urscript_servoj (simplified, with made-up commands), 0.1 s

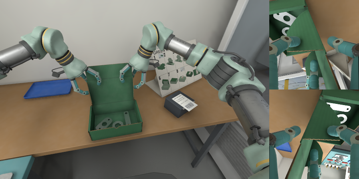R joints 92 25 -76 73 -114 101 38, 617 -78 210, 10 37 -92, -94 35 4, 58, tips 0 -37 146, 32 18 146, -32 18 146. L joints 97 30 -85 77 -105 93 43, 614 108 209, 13 -37 -92, 91 41 -4, 59, tips 0 37 147, 32 -19 146, -33 -19 146. Torso joints 339. Base. Camera 113 -14 565, 77 -13 -63, -17 -99 0
right: servoj([1.6080, 0.4392, -1.3329, 1.2711, -1.9829, 1.7630, 0.6578])
right: rq_move(152)
right: set_thumb([0.000, -0.037, 0.146])
right: set_index([0.032, 0.018, 0.146])
right: set_middle([-0.032, 0.018, 0.146])
left: servoj([1.6866, 0.5255, -1.4874, 1.3373, -1.8344, 1.6299, 0.7584])
left: rq_move(150)
left: set_thumb([0.000, 0.037, 0.147])
left: set_index([0.032, -0.019, 0.146])
left: set_middle([-0.033, -0.019, 0.146])
set_torso([0.339])
set_base([0.000, 0.000, 0.0000])

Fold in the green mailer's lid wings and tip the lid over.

right: servoj([1.5661, 0.5124, -1.2947, 1.4502, -2.0034, 1.6982, 0.7245])
right: rq_move(155)
right: set_index([0.028, 0.019, 0.146])
left: servoj([1.6598, 0.5892, -1.4577, 1.5037, -1.8668, 1.5570, 0.8281])
left: rq_move(155)
left: set_index([0.028, -0.019, 0.146])
left: set_middle([-0.033, -0.018, 0.146])
set_base([0.000, 0.000, 0.0007])
